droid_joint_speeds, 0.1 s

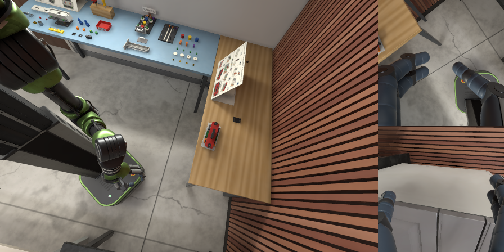R joints 6 -14 135 17 -86 -36, 515 -156 411, 84 50 -22, 12 22 97, 126, tips 0 -75 145, 12 74 146, -12 74 146. L joints 0 -14 142 31 -109 86, 403 184 353, 43 16 -89, -14 -96 -25, 32, tips 0 25 146, 12 -24 147, -12 -24 147. Torso joints 838. Base. Camera 548 242 1069, -19 36 -91, 74 66 11

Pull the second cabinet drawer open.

[0.01, 0.00, 0.00, 0.01, 0.00, -0.01, 0.00, 0.000, 0.000, 0.000, 0.000, 0.000, 0.000, 0.000, 0.000, 0.000, -0.01, 0.00, 0.00, -0.01, 0.00, 0.01, 0.75, 0.000, 0.000, 0.000, 0.000, 0.000, 0.000, 0.000, 0.000, 0.000, 0.000, -0.023, -0.066, -0.07]
